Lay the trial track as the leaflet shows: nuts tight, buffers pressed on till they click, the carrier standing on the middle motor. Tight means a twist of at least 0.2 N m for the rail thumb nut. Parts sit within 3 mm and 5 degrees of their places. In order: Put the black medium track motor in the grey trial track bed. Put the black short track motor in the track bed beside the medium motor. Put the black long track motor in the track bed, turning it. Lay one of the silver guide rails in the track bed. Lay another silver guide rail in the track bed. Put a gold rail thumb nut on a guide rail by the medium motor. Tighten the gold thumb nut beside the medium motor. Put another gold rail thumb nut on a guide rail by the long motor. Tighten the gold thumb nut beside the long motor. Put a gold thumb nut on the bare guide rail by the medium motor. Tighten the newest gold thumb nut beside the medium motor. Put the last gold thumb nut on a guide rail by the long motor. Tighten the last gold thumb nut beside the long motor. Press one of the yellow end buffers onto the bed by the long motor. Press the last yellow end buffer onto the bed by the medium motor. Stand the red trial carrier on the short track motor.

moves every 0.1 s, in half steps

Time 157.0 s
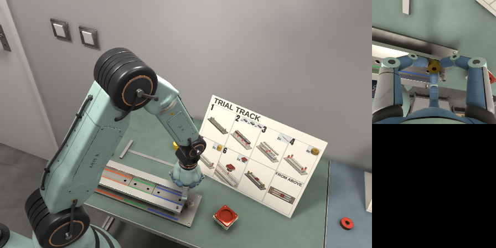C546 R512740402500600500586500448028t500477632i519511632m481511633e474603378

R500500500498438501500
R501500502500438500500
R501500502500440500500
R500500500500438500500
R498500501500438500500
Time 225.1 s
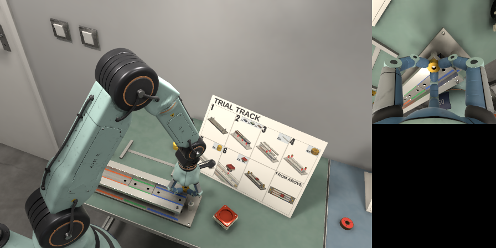C546 R512741402499600501480501402019t500481632i516509630m487508632e475603378

R501500502500568500500m503497498
R500500500499548498500t500504498
R500500500
R500500500500504500500
Rt500505497i493497496m504495498
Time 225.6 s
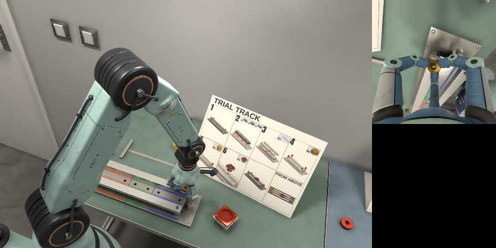C546 R512741402500600501448501415019t500481632i516508631m487509632e474603378

Rm504496498
Rt500502499i497499499m502498499
Rt500499500i501500500m499501500
Rt500497500i502501500m497502500
Rt500497500i503502500
Rm498501500
Ri501500500
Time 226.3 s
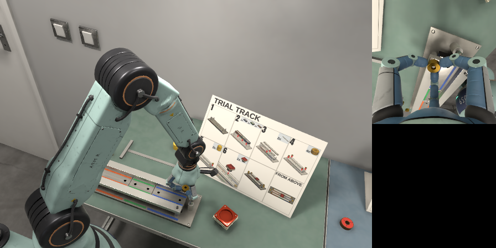C546 R512741402500600501448501415026t500477632i519509631m485510632e474603378

Ri499499500
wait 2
R500500500500490500500m499501500
R500500500500470500500
R503500501500452500500
R503500501500444500500
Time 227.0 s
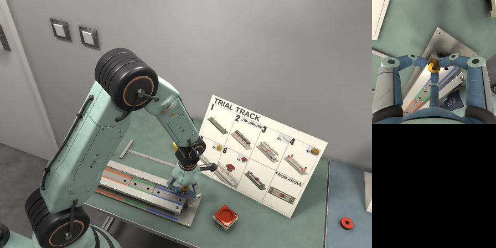C546 R512741402500600501471501404026t500477632i518509631m484511632e474603378

R500500500500444500500
R500500500500444500500
R500500500502444499500
R501500502502444499500m500499500
R503500501500446500500
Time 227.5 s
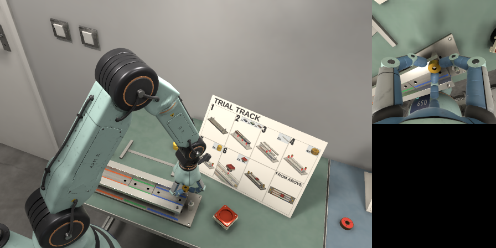C546 R512741402500600501524501403026t500477632i518509631m484511632e475603378

R502500499500444500500m498501500
R500500500500444500500i500501500m497501500
R500500500500444500500m497502500
R500500500500444500500i501501501m498501500
R500500500500446500500i501501501m499500500
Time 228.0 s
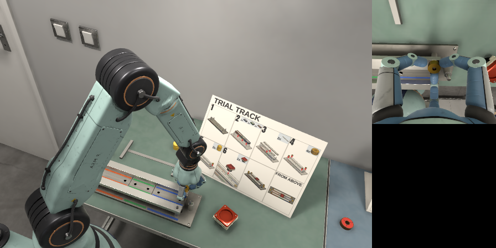C546 R512741402499600501569501428029t500477632i519510631m481512632e475603378

R500500500500444500500i501501501
R500500500500444500500i501501501
R500500500500446500500
R500500500500444500500
R500500500500444500500
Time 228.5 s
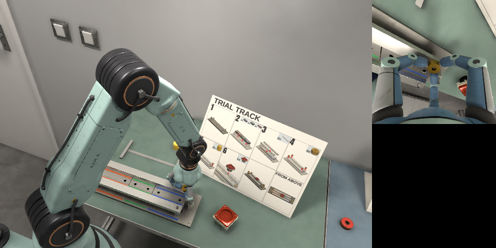C546 R512741402499600500596501473029t500477632i519511632m480512632e475604378

R502500499500446500500i500501500
R502500499501446502500
R500500500501444502500
R500500500500444500500
R500500500500444500500
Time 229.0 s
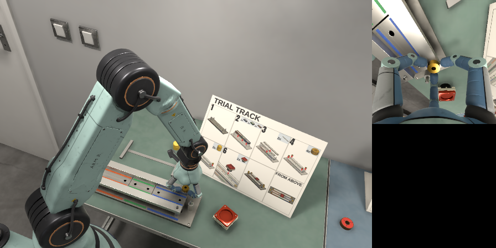C546 R512741402498600500597501525030t500477632i519511632m480512632e475604378

R500500500502444499500
R500502500502444499500
R498500501500444500500
R498500501500454500500
R500500500500476500500
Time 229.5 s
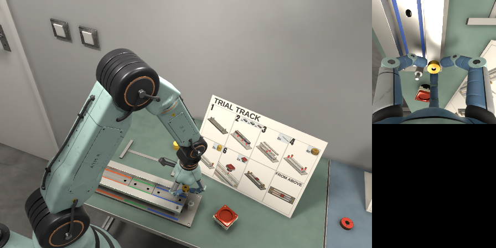C546 R512741402499600500575501567030t500477632i519512632m480512632e475604378

hold
hold
R502500499500500500500
hold
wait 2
Rt500505500i496497500m504498500
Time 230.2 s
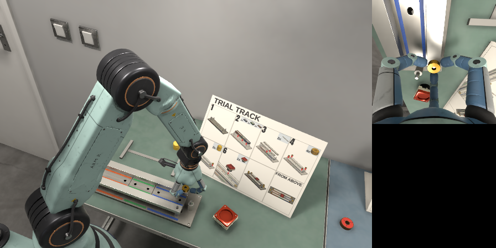C546 R512741402498600500574501567029t500477632i519511632m480512632e475604378

hold
Ri500499500m504498500
Rt500499500i501500499m504497500
R499500498t500498500m504497500
Rt500499500i499499499m500499500
Rt500502499i495497498m503498498
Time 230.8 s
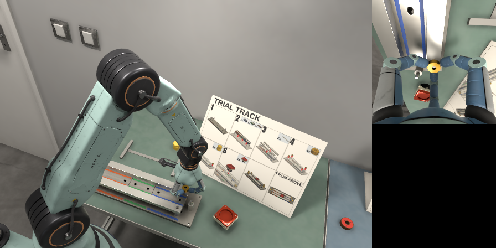C546 R513741402499600500574501567024t500479632i519511633m485509633e475604378

Rt500505498i492495496m506496496
Rt500507497i490494494m509495494
hold
hold
R500500500
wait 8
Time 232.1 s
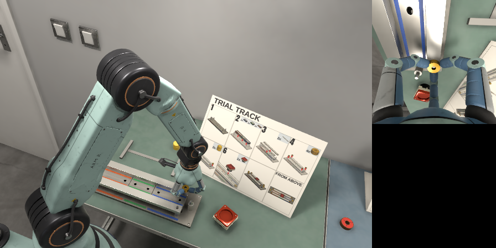C546 R513741402499600500574501567021t500482632i517512632m485508633e475604378

R500500500500510500500
R500500500500538500500
R500500500500562500500
R498500501500572500500i494497497m507493494
R497500499498574501500
